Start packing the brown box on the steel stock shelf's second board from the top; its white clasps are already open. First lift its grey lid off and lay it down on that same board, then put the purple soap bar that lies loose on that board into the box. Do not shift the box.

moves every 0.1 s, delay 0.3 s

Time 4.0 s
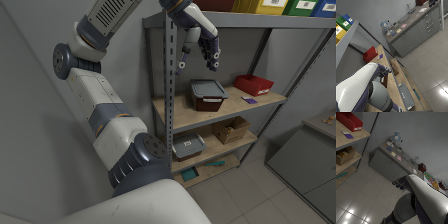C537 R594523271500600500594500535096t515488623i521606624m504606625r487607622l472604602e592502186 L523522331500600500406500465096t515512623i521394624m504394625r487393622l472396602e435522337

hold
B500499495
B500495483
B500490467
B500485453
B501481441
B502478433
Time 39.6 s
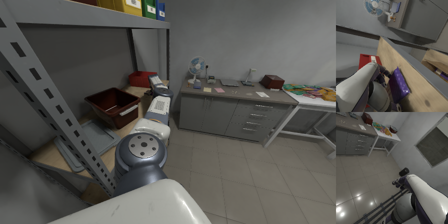C537 R593523271500600500594500535096t515488623i521606624m504606625r487607622l472604602e592502186 L464613477449583523461501408046t513496624i515414625m506456574r490460566l479461559e496567366

L500474499t500479499i502520498r500500497l501500497e504485502
L500480499t500478499i502521498m500500497
Lt500479498m500500497r500500497l501499497
Lm500500497r500500497
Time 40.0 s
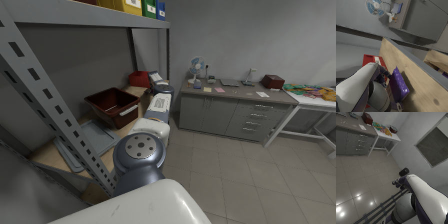C537 R593523271500600500594500535096t515488623i521606624m504606625r487607622l472604602e592502185 L464607477449583523461501408044t515494625i515415626m506456572r490460565l478461558e497563365

Lm500500497l500500498
Lm500500497r500500497l500500498
L499498498500499500500
L496492492500496500500m500500497r500499497l500499498
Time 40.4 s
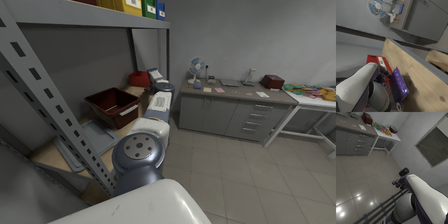C537 R593523271500600500594500535096t515488623i521606624m504606625r487607622l472604602e592502186 L464603477449583523461502408043t514494624i516416626m506456569r490460561l479460555e498561366

L491486484500492499500
L487480475500488498500
L484476468500485498500m500499498r500499499l500499499
L482472464500483498500
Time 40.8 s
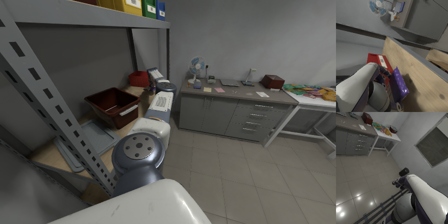C537 R593523271500600500594500535096t515488623i521606624m504606625r487607622l472604602e592502186 L463602475449583521464502407043t514494624i516416626m506456565r490459558l479460553e500561365

L479470462500481497500
L478469461500481497500r499499499
L477470462500481497500
L478470462500481498500e513490495
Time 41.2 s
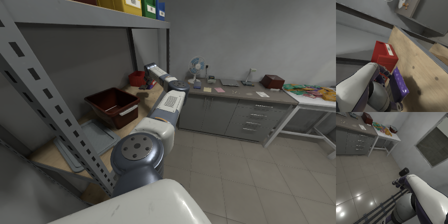C537 R593523271500600500594500535096t515488623i521606624m504606625r487607622l472604602e592502186 L456592462448585511484503401043t514494624i516416626m506455563r490458557l478459551e513558363

L478471462499481498500e509489496
L478473461499481497500
L478476461499481497500
L477479461499481497500
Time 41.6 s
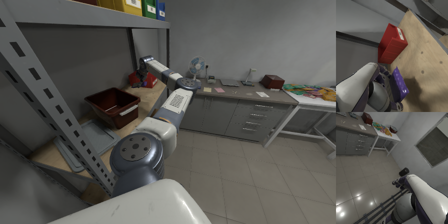C537 R593523271500600500594500535096t515488623i521606624m504606625r487607622l472604602e592502186 L448580446451587499510504401043t514494624i516416626m506455563r490458556l478458551e521554360

L477482462500481497500
L477486462500481497500
L478490462499481498500
L478493462499481498500
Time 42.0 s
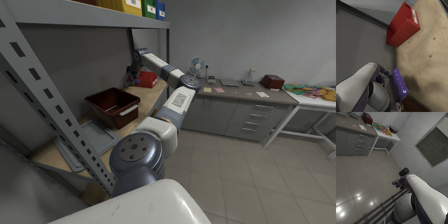C537 R593523271500600500594500535096t515488623i521606624m504606625r487607622l472604602e592502186 L440571430457589486536503407043t514494624i516416626m506455563r490458556l478458551e523551359

L477496461500481497500
L477498461500482497500
L478501462499482497500e493500503
L479511464499483497500e493502503
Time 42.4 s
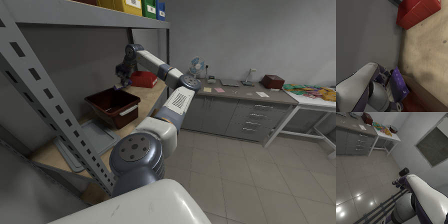C537 R593523271500600500594500535096t515488623i521606624m504606625r487607622l472604602e592502186 L431567414465591476559501419043t514494624i516416626m506455563r490458556l478458551e522551359

L482523469500485497500
L488534480500490499500
L494541490499495500500
L498546497499498500500
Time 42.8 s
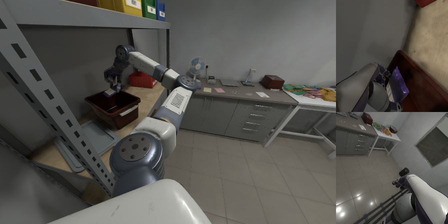C537 R594523271500600500594500535096t515488623i521606624m504606625r487607622l472604602e592502186 L423570399476592469577498436043t514494624i516416626m506455563r490458556l478458551e519552361

L500546499
L500544500
L500540500
L500534500
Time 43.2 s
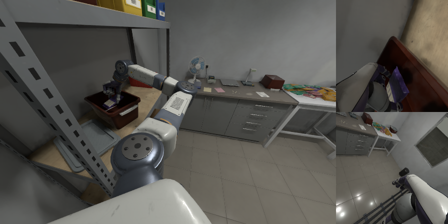C537 R593523271500600500594500535096t515488623i521606624m504606625r487607622l472604602e592502186 L420587394479592467581497442043t514494624i516416626m506455563r490458556l478458551e520558360

L500528499
L500521500
L501518500
L501516500e502501499
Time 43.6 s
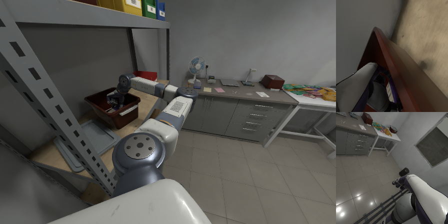C537 R593523271500600500594500535096t515488623i521606624m504606625r487607622l472604602e592502186 L420603394479592467581497442043t514494624i516416626m506455563r490458556l478458551e522564359

L500514500e502500499
L500508500e500500500
L500503500e499503500
Le500501500
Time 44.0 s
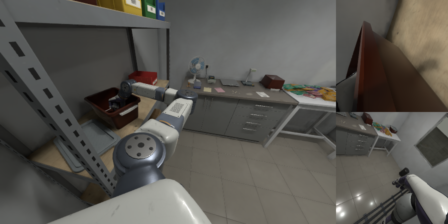C537 R593523271500600500594500535096t515488623i521606624m504606625r487607622l472604602e592502186 L420609394479592467581497442043t514494624i516416626m506455563r490458556l478458551e523567359

hold
hold
Lt500490500i500511500
Lt501500500i500501500
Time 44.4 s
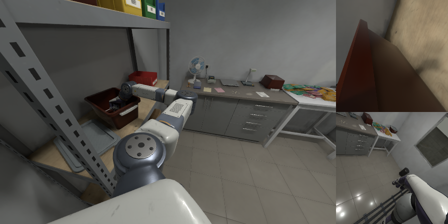C537 R594523271500600500594500535096t515488623i521606624m504606625r487607622l472604602e592502186 L420611394479592467581498442043t514494624i516416626m506455563r490458556l478458551e523567359

Lt500502500i500498500
Lt500504500i500496500
Lt500507500i500492500m500501503r500501502l500501501
Li500492500m500500506r500501504l500501504
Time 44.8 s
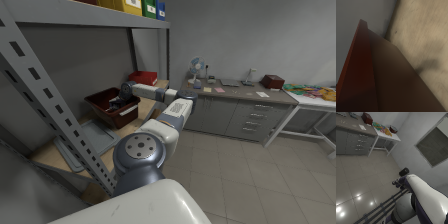C537 R593523271500600500594500535096t515488623i521606624m504606625r487607622l472604602e592502186 L420611394479592467581497442046t514495624i515415626m506455563r490458556l478458551e523567359

Lt501502500i500495500m500500506l500501503
Lm500500506r500501506l501501506
L500494500m500501505l501501504
L500483500m500501504r500501505l501501504
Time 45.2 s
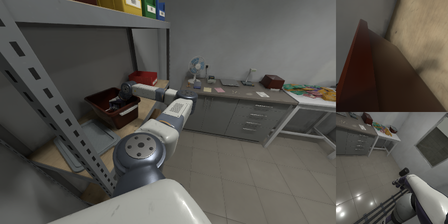C537 R593523271500600500594500535096t515488623i521606624m504606625r487607622l472604602e592502186 L420611394479592467581497442056t514502624i515406626m506456567r490459559l478459554e523567359

L499469500r500500502
L499458500r500500502
L500451499m500500501
L500446499
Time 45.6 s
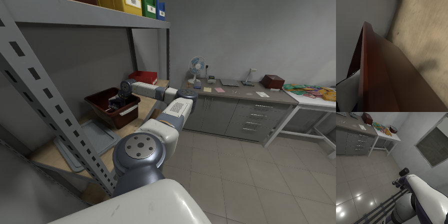C537 R593523271500600500594500535096t515488623i521606624m504606625r487607622l472604602e592502186 L420607394479592467581497442055t515501624i515405626m506457573r490460565l479461559e523566359

L501445499
L503446499
L511450498
L524457495
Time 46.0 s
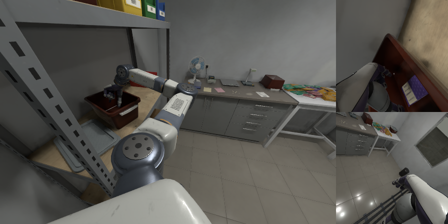C537 R593523271500600500594500535096t515488623i521606624m504606625r487607622l472604602e592502186 L420587394479592467581498442055t515501624i515405626m506457574r490460566l479461559e521560360

L538467493
L549478490e534497483
L553486489
L554490489
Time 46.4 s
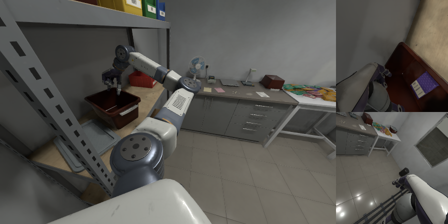C537 R593523271500600500594500535096t515488623i521606624m504606625r487607622l472604602e592502186 L427568393479592467581498442055t515501624i515405626m506457574r490460566l479461559e522554360

L549492490
L543494492
L535495493
L528496494
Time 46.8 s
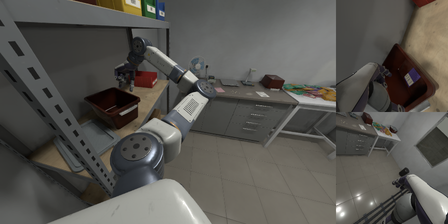C537 R593523271500600500594500535096t515488623i521606624m504606625r487607622l472604602e592502186 L448561389479592468581498441055t515501624i515405626m506457574r490460566l479461559e535554352

L519497496
hold
hold
hold
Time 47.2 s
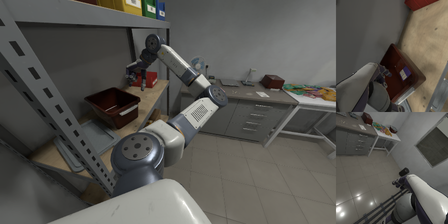C537 R593523271500600500594500535096t515488623i521606624m504606625r487607622l472604602e592502186 L461560386479592467581498441055t515501624i515405626m506457574r490460566l479461559e545557345

hold
hold
hold
hold
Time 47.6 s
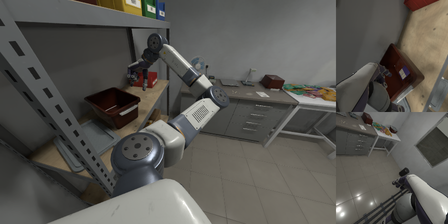C537 R593523271500600500594500535096t515488623i521606624m504606625r487607622l472604602e592502186 L463559386479592467581497442055t515501624i515405626m506457574r490460566l479461559e546557344

hold
hold
hold
hold
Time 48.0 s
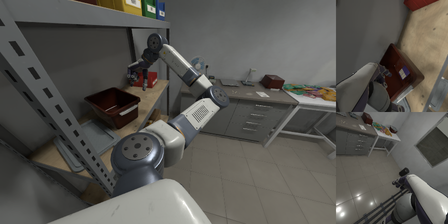C537 R593523271500600500594500535096t515488623i521606624m504606625r487607622l472604602e592502186 L463559386479592467581497442055t515501624i515405626m506457574r490460566l479461559e546557344

hold
hold
hold
hold
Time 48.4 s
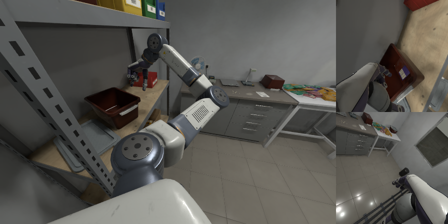C537 R593523271500600500594500535096t515488623i521606624m504606625r487607622l472604602e592502186 L463559386479592467581497442055t515501624i515405626m506457574r490460566l479461559e546557344

hold
hold
hold
hold
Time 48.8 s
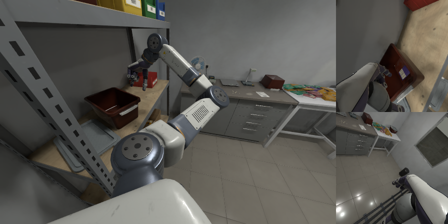C537 R593523271500600500594500535096t515488623i521606624m504606625r487607622l472604602e592502186 L463559386479592467581497442055t515501624i515405626m506457574r490460566l479461559e546557344

done
